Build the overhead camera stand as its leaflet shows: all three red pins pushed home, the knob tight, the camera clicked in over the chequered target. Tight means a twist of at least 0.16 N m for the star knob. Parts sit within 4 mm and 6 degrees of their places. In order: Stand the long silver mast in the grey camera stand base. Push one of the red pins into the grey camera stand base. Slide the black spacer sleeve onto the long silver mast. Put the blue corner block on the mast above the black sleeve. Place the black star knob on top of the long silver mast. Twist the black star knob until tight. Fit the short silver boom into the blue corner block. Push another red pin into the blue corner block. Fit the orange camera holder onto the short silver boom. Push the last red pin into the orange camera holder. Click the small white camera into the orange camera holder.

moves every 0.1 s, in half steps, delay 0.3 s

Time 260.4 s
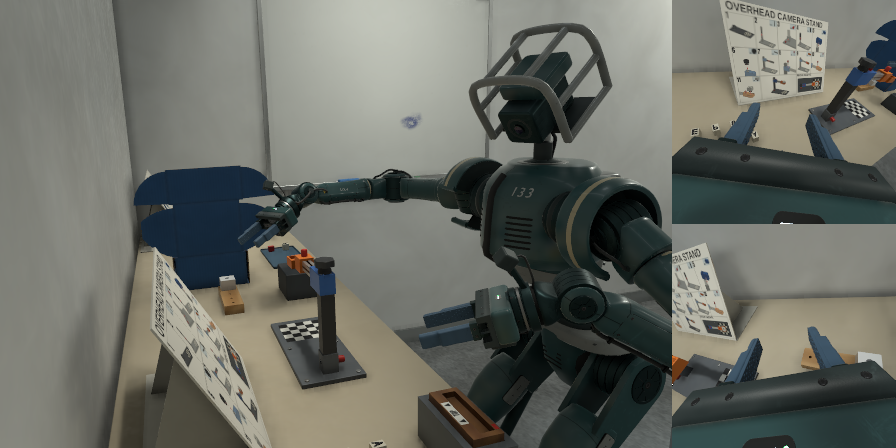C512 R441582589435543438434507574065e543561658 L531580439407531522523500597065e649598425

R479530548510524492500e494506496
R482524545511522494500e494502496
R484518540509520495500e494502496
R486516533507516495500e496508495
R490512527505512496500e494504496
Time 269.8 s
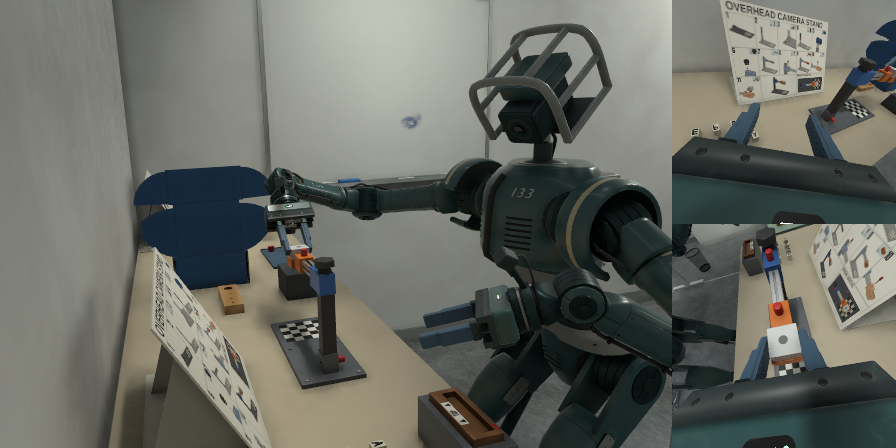C512 R477578548524560424404500470039e520568633 L531580439407531522523500597065e649598425

R500502500
R500508500496500499518
hold
hold
hold
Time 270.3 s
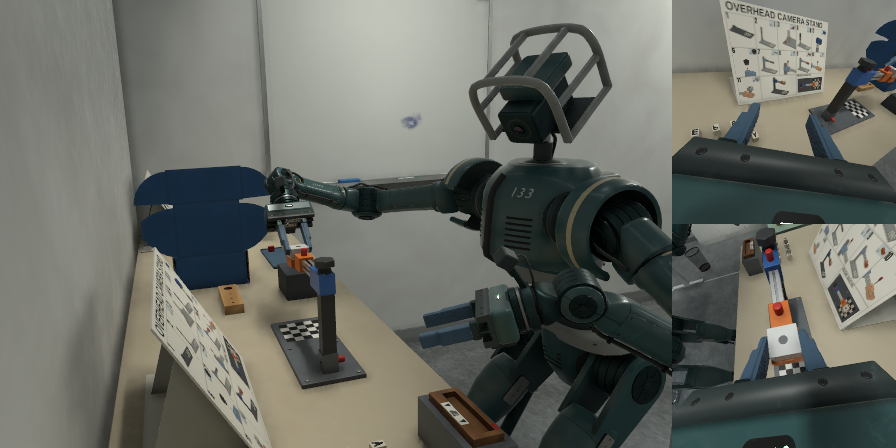C512 R477578548524560424405500470039e520568633 L531580439407531522523500597065e649598425

R501498502
R497480510
R494458519500502500508
R494452525500508500500
R500462530498516501500
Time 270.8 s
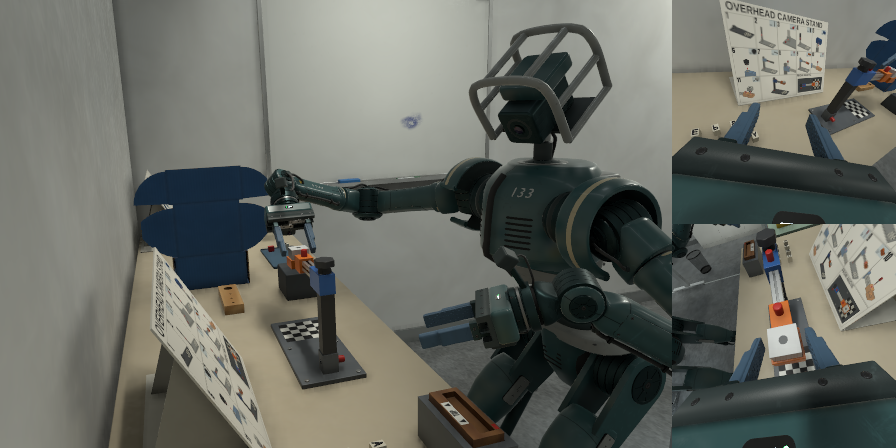C512 R477578549524559423405500470057e521568634 L531580439407531522523500597065e649598425

R506488530492528503500
R511510530491540503500
R516522533489548504500
R517524534487552505500
R518526538484552504500
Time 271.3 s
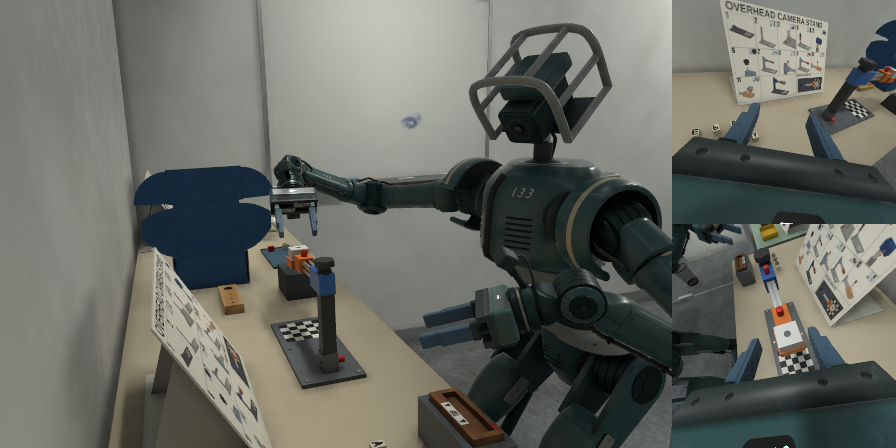C512 R476569555513557419402498483065e525565641 L531580439407531522523500597065e649598425

R518524538482552504500
R517522536480550505500
R517520536479546506500
R514516533480540505500
R510512528484534504500
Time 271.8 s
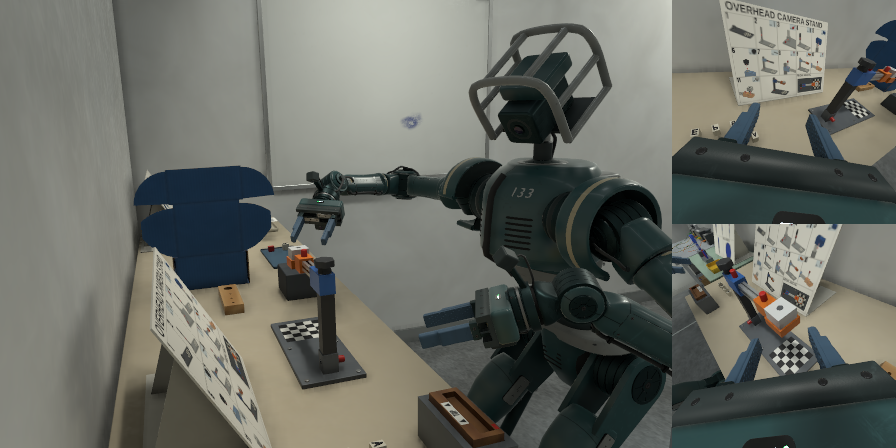C512 R481576566467545417406495534065e550559662 L531580439407531522523500597065e649598425

R506510521490526501500e528472507
R505506513492516501500e516484503
R504500505e510492503
Re502496499
R500502500500500500500
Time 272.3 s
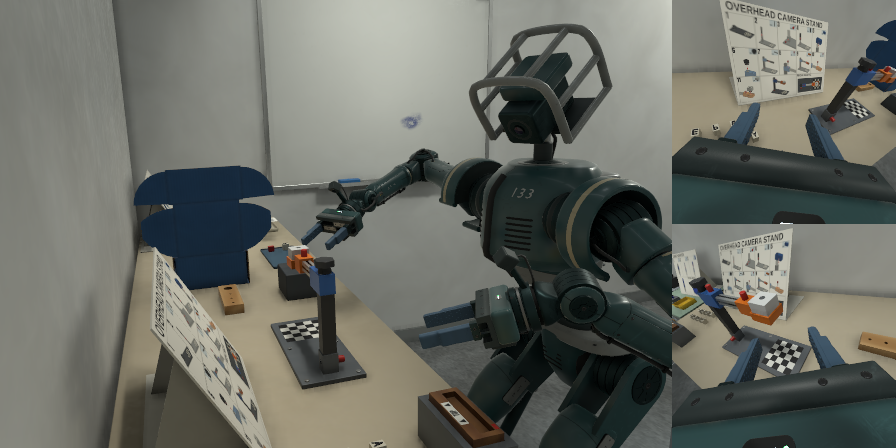C512 R485580573441533426422499562065e566546667 L531580439407531522523500597065e649599425

R498500501
hold
hold
hold
hold
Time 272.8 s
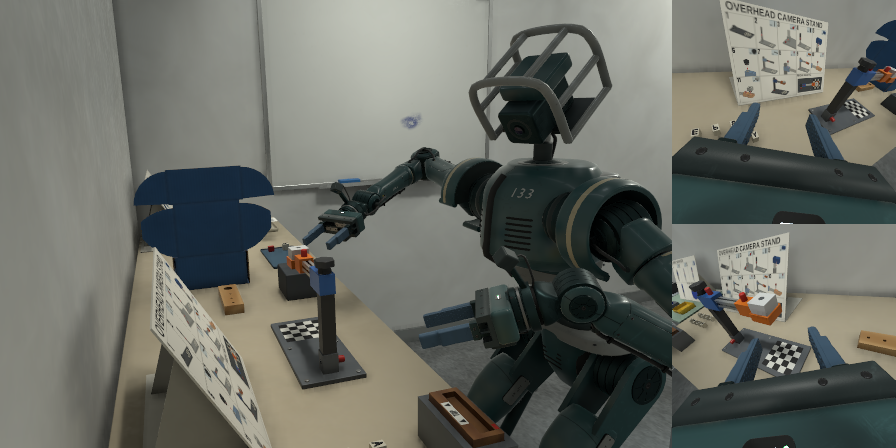C512 R485580574440531426422500563065e567545668 L531580439407531522523500597065e649599425

hold
hold
hold
hold
hold
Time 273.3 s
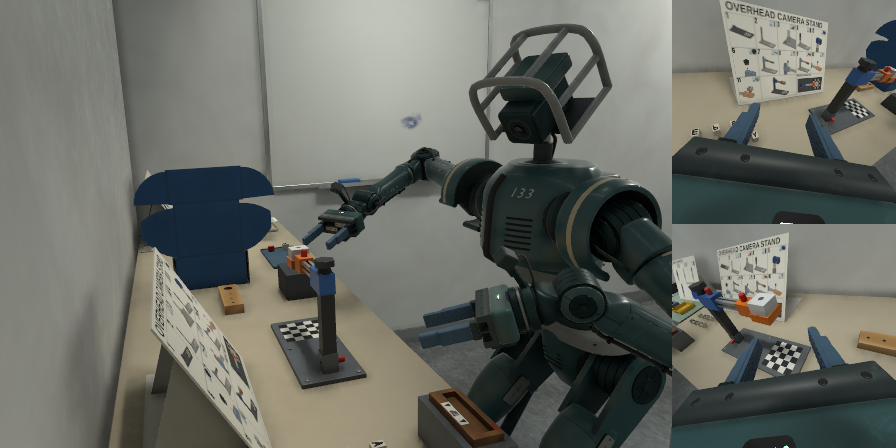C512 R485580574440531426423500563065e567545668 L531580439407531522523500597065e649599425

hold
hold
hold
hold
hold
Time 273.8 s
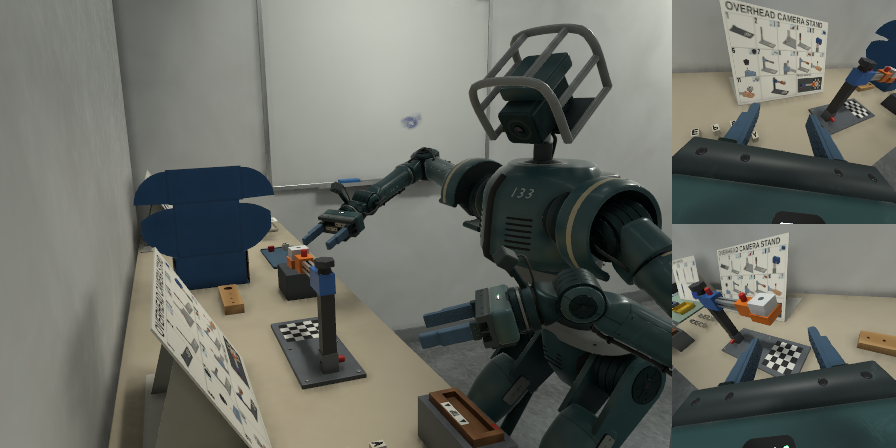C512 R485580574440531426423500563065e567545668 L531580439407531522523500597065e649599425

done
